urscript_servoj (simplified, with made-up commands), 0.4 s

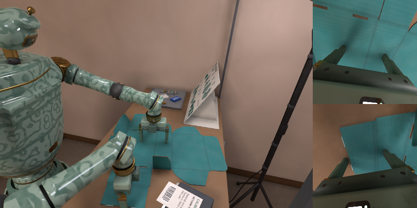R joints 84 37 -75 93 111 -111 84, 554 -180 15, 0 5 -100, -11 99 5, 104. L joints 78 12 -58 69 102 -129 2, 609 100 15, 0 1 -100, 100 1 0, 108. Torso joints 205. Base. Camera 694 -551 565, -10 88 -47, 99 12 0
right: servoj([1.4592, 0.6389, -1.3018, 1.6228, 1.9431, -1.9408, 1.4583])
right: rq_move(13)
left: servoj([1.3599, 0.2170, -1.0116, 1.2106, 1.7762, -2.2453, 0.0374])
left: rq_move(5)
set_torso([0.205])
set_base([0.000, 0.000, 0.0000])

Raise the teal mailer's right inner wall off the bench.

right: servoj([1.4555, 0.6133, -1.3036, 1.6040, 1.9324, -1.9305, 1.4571])
right: rq_move(14)
left: servoj([1.3377, 0.2125, -1.0103, 1.2084, 1.7408, -2.2151, 0.0124])
left: rq_move(4)
set_torso([0.204])
set_base([0.000, 0.000, 0.0001])
